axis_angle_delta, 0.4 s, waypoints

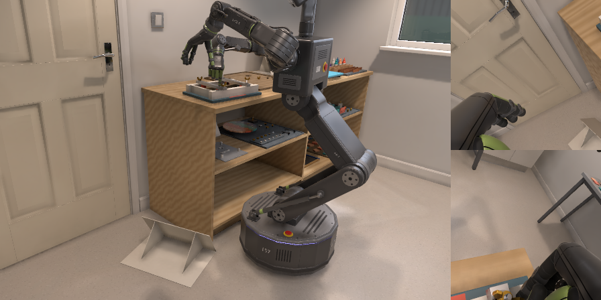R 411 102 911, -1 0 -100, -51 86 0, 0, tips 21 44 80, 16 53 126, 6 44 75, -10 41 66, -22 39 60. L 282 433 1057, 0 0 -100, -100 0 0, 96, tips 15 12 123, 21 -106 124, 4 -106 125, -13 -107 122, -28 -104 102. Base. Camera -585 1580 1254, 50 -78 -37, -83 -55 3

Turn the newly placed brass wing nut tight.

right position: 0.5 -0.2 0.2; rotation: -0.09 -0.82 -0.57 0.2; thumb: 0.0 0.0 0.0; index: 0.0 -0.1 -0.1; middle: 0.0 0.0 0.0; ring: 0.0 -0.1 0.1; little: 0.1 0.0 0.0
left position: 0.1 -0.1 0.0; rotation: 0.62 0.65 -0.44 0.1
base: 0.0 0.0 0.0
